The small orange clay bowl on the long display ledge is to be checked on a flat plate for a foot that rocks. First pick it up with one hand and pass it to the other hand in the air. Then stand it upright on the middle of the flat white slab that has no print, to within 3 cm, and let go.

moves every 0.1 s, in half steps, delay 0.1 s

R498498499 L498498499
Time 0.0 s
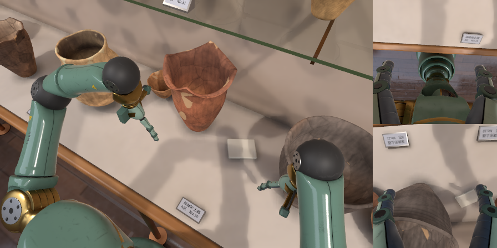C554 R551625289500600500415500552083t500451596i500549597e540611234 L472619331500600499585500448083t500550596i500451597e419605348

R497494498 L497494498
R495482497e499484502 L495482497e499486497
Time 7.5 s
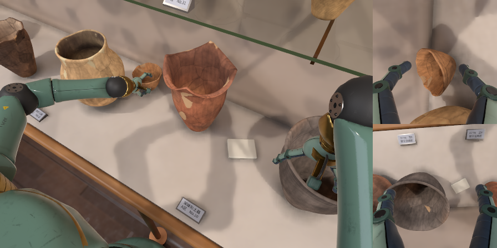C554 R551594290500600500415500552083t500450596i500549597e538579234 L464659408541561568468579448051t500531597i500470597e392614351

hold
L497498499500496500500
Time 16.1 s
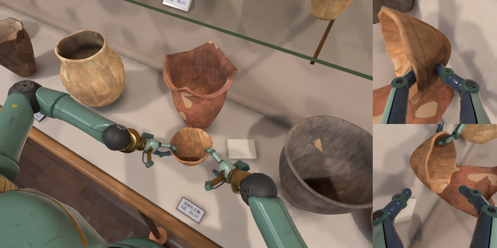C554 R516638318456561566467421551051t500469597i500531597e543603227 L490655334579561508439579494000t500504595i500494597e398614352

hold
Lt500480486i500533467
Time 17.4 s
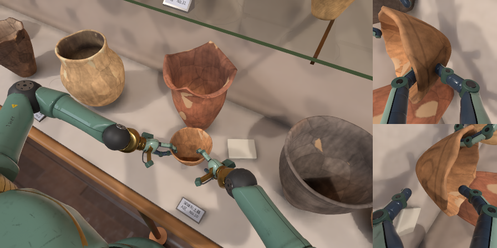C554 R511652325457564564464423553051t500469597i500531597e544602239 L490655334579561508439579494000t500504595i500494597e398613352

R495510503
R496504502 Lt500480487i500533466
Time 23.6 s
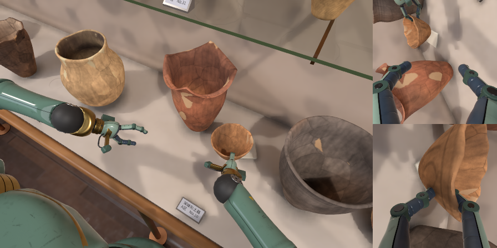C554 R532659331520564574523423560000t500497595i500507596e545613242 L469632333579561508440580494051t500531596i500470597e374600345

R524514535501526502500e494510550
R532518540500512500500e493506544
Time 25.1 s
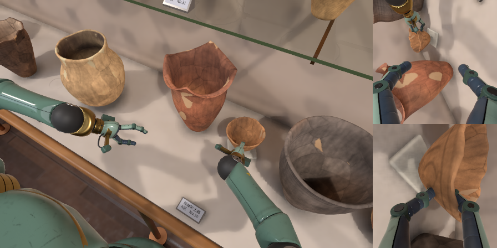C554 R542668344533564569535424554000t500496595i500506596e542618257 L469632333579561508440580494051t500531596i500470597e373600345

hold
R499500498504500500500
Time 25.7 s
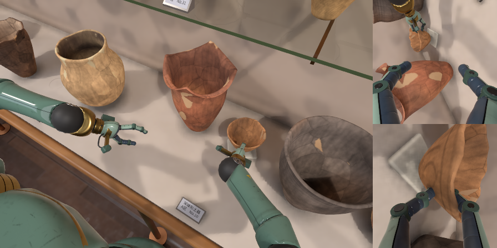C554 R543670344533563571536423552000t500496595i500506596e542620256 L469632333579561508440580494051t500531596i500470597e373600345

R499510498
R499504498502500499500
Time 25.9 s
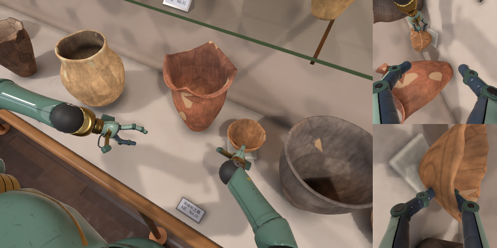C554 R543672344532562572536422551000t500496595i500506596e542621256 L469632333579561508440580494051t500531596i500470597e373600345

R499502498
hold
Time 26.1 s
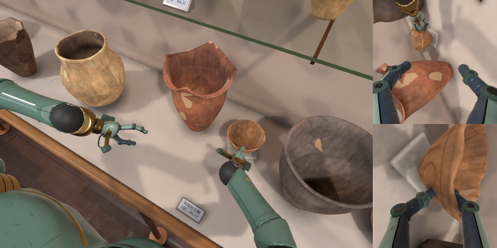C554 R543673344532561572536422551000t500496595i500506596e542622256 L469632333579561508440580494051t500531596i500470597e373600345

hold
hold
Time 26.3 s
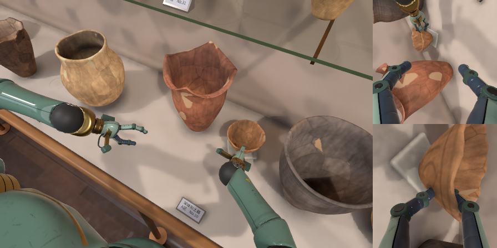C554 R543673344532561572536422551000t500496595i500506596e542622256 L469632333579561508440580494051t500531596i500470597e373600345

Rt500511494i500479486
Rt500501500i500499500
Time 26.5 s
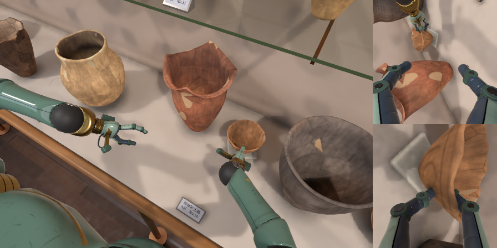C554 R543673344532561572536422551000t500496595i500506596e542622256 L469632333579561508440580494051t500531596i500470597e373600345

Rt500498500i500502500
Rt500496500i500504500
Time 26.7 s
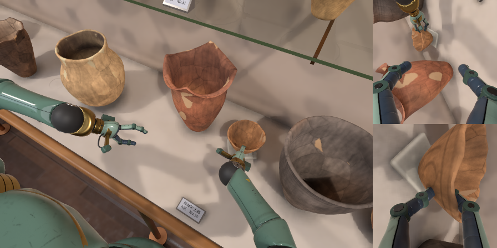C554 R543673344532561572536422551001t500495596i500507597e542622256 L469632333579561508440580494051t500531596i500470597e373600345

Rt500489500i500509499
Rt500474499i500522499
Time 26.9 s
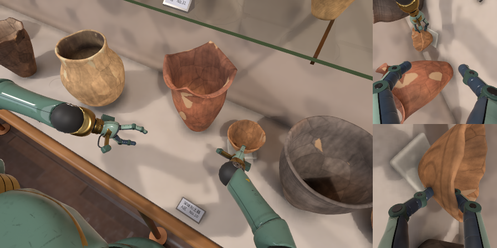C554 R543673344532561572536421550006t500493596i500509597e542622256 L469632333579560508440580494051t500531596i500470597e373600345

Rt500478500i500520500
Rt500487500i500513500
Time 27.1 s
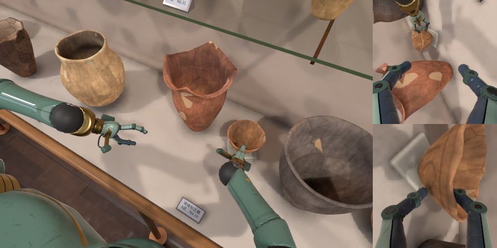C554 R543673344532561572536421550025t500482596i500517597e542622256 L469632333579561508440580494051t500531596i500470597e373600345

hold
Ri500502500
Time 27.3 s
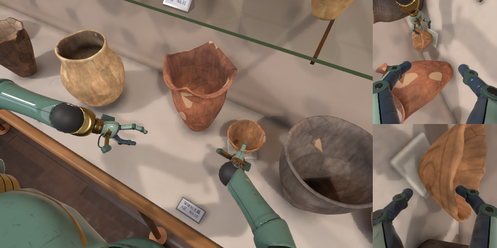C554 R543673344532561572536421550049t500470596i500529597e542622256 L469632333579561508440580494051t500531596i500470597e373600345

R498494496
R496486493
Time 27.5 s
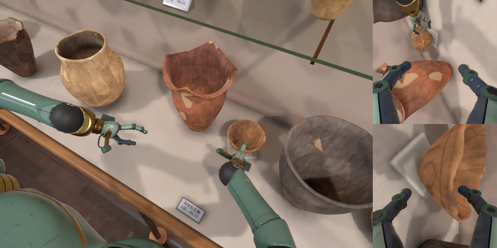C554 R543673344532561572536421550051t500469596i500530597e542622256 L469632333579561508440580494051t500531596i500470597e374600345

R493472486
R491458478
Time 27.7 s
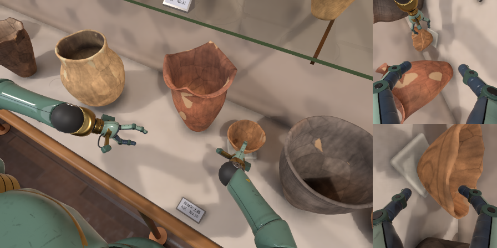C554 R542671343532561572536421550051t500469596i500530597e542622255 L469632333579561508440580494051t500531596i500470597e374600345

R486446467
R480436456e510464461
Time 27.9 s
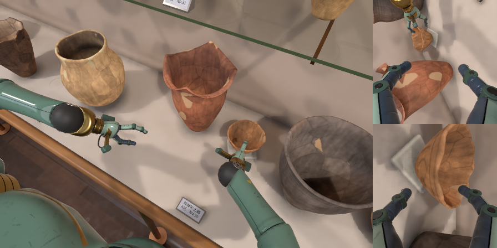C554 R541666340532561572536421550051t500469596i500531597e543619253 L469632333579561508440580494051t500531596i500470597e373600345

R475436450
R470448446
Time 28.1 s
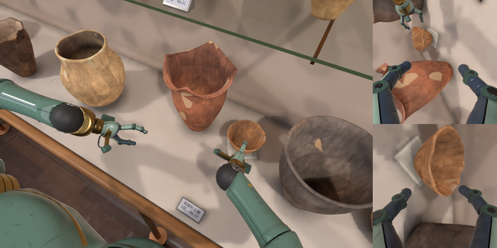C554 R539659335532561572536421550051t500469596i500531597e544616248 L469632333579560508440580494051t500531596i500470597e373600345

R472460449
R477472455
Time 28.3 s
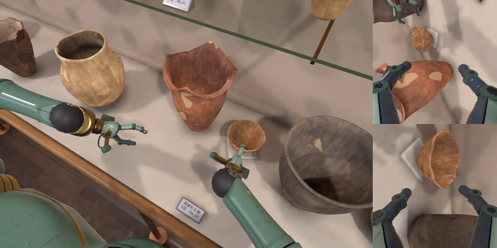C554 R536654330532561572536421550051t500469596i500531597e544613242 L469632333579560508440580494051t500531596i500470597e373600345

R480482465
R486488476
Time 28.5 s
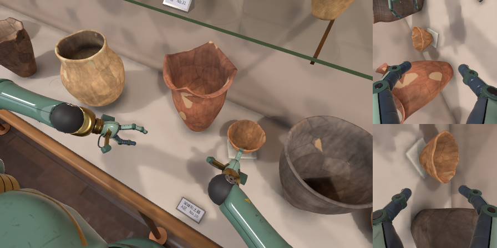C554 R534651325532561572536421550051t500469596i500531597e544612238 L469632333579561508440580494051t500531596i500470597e374600345

R493494486
hold
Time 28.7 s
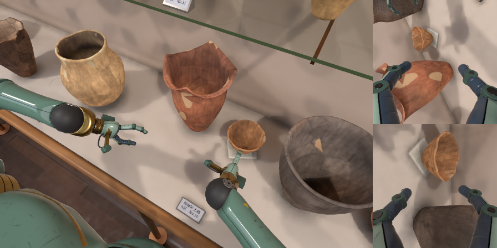C554 R532651323532561572536421550051t500469596i500531597e544612236 L469632333579561508440580494051t500531596i500470597e374600345

hold
R499498498
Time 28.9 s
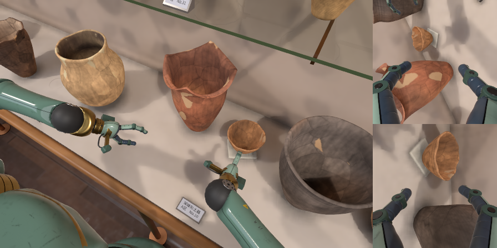C554 R532651323532561572536421550051t500469596i500531597e544612235 L469632333579561508440580494051t500531596i500470597e374600345

hold
hold
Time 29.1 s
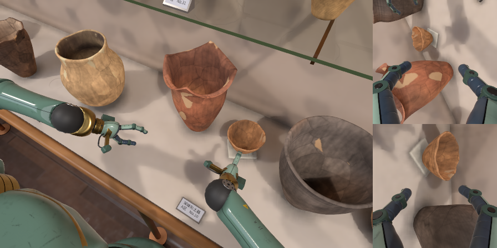C554 R532651323532561572536421550051t500469596i500531597e544612235 L469632333579561508440580494051t500531596i500470597e374600345

hold
hold
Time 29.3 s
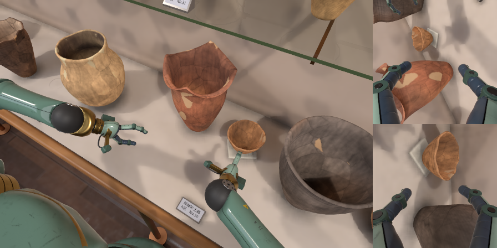C554 R532651323532561572536421550051t500469596i500531597e544612235 L469632333579561508440580494051t500531596i500470597e374600345

hold
hold
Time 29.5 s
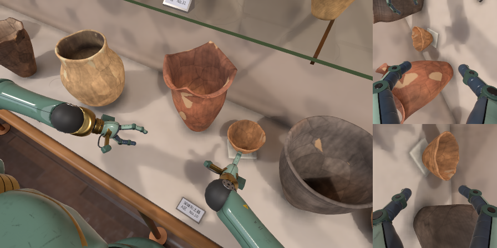C554 R532651323532561572536421550051t500469596i500531597e544612235 L469632333579561508440580494051t500531596i500470597e374600345

done
